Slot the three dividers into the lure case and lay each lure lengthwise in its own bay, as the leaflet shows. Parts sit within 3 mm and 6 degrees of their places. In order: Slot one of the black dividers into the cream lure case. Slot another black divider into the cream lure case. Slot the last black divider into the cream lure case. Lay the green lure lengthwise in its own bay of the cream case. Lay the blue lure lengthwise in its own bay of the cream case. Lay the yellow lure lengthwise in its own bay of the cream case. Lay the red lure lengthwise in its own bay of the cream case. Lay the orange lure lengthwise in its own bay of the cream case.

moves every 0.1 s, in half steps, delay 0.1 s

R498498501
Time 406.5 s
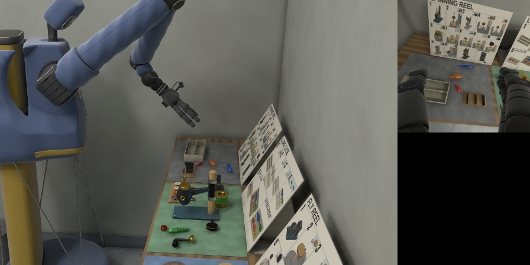C518 R500637741577564495502490401152t500408677i515590678m485590678e475503688

R498496501
R496490501e503498495
R496482501e505488496
R497476503e505482496
R497470503e506478495
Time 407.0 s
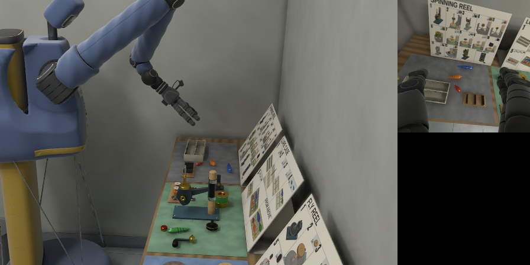C518 R500634741577564495502490401152t500408677i515590678m485590678e475500688

R498462501e505472493
R498456501e503464492
R496450501e501460489
R496444501e500456484
R498446501e502458487
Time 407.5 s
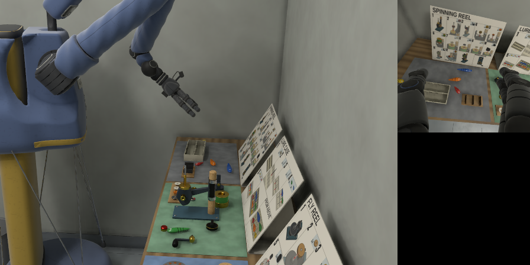C518 R500623740577564495502490401152t500408677i515590678m485590678e474489686

R498450501e505460493
R497454503e506462495
R497454503e503460495
R497456503e503462495
R497454500e503462492
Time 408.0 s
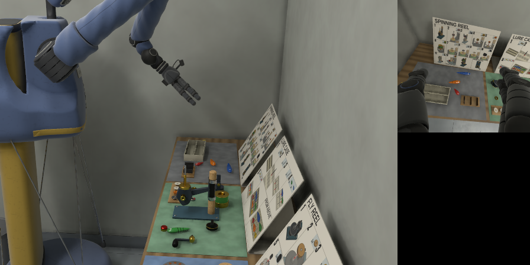C518 R500611741577564495502490401152t500408677i515590678m485590678e474476686

R497452500e505462490
R497452503e503460492
R497456503e505464493
R497458503e506466495
R496458501e506464495
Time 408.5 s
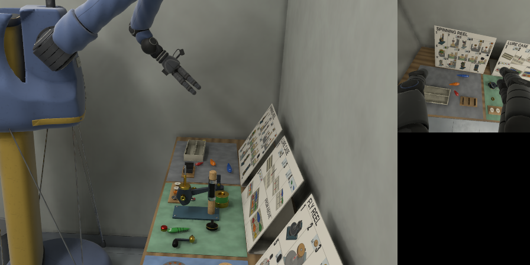C518 R500599741577564495502490401152t500408677i515590678m485590678e474465686

R496454501e505462493
R498454501e505462493
R498454501e505462493
R497456503e506464495
R497454503e505462493
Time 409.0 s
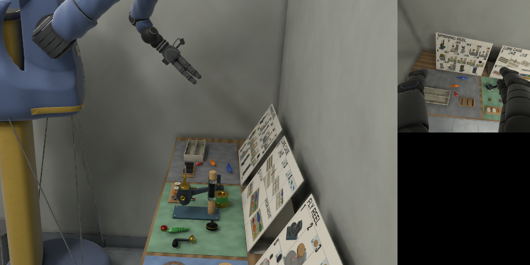C518 R500587740577564495502490401152t500408677i515590678m485590678e474453686

R497450503e503460492
R496450501e504460489
R496454501e506462492
R496456501e506464495
R497454503e505462493
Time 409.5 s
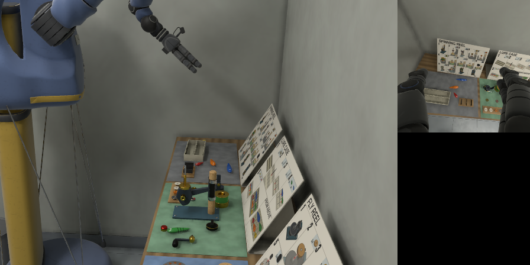C518 R500575740577564495502490401152t500408677i515590678m485590678e474441686

R497454503e503462492
R497456503e503464492
R496456501e506464492
R496456501e506464492
R498454501e506462492
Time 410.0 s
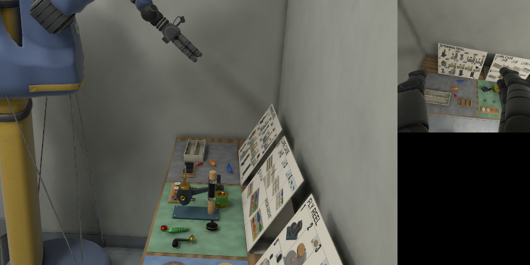C518 R500564740577564495502490401152t500408677i515590678m485590678e474430686

R498454501e505462493
R496454501e503462492
R494454502e503464492
R497456503e505466490
R497458503e508466493
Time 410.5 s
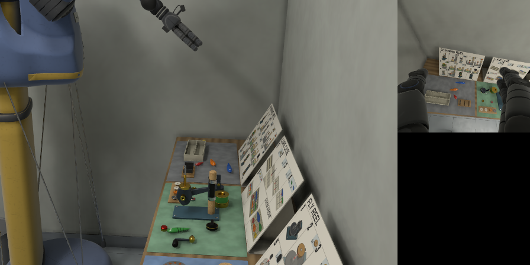C518 R500552740577564495502490401152t500408677i515590678m485590678e474418686

R497466503e510470499
R497472503e510476502
R497480503e507486496
R496486501e505494490
hold
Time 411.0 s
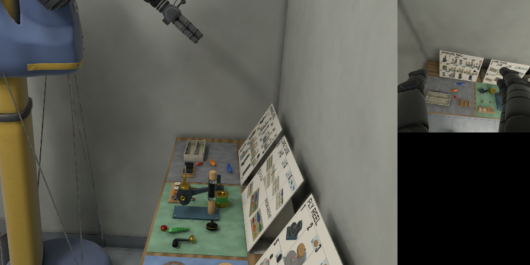C518 R500547741577564495502490401152t500408677i515590678m485590678e475412688

hold
hold
hold
R496506501508506501500t500506500i500494500m500494500e494492500
R496516501518514503500t500512500i500488500m500488500e484482512
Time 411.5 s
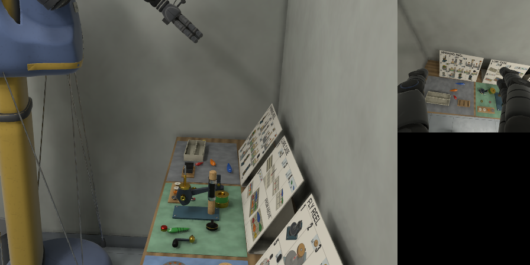C518 R500547740577564495500492400152t500409677i515589678m485589678e474411689

R496528498527522503500t500511500i500489500m500489500e479476518
R495536497532528506500t500510499i500490499m500490499e494494505
R496542495536532508500t500507499i500490499m500490499e518518481
R498546494540534510500t500506500i500489500m500489500e534536465
R498548491540536510500t500506500i500488500m500488500
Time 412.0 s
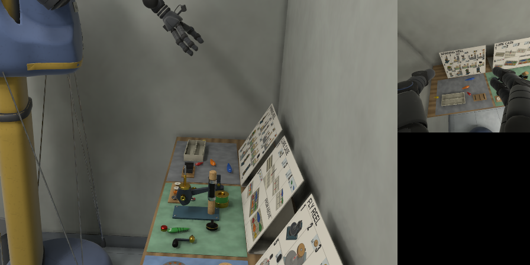C518 R500558739572569496474522406122t500425676i515570678m485570678e474411691

R496546493539536508500t500507500i500488500m500488500
R495546497538536507500t500508500i500488500m500488500
R493546498539538508500t500508500i500488500m500488500
R495546497538538510500t500508500i500488500m500488500e544562443
R498546494535538509500t500509500i500488500m500488500e544564441
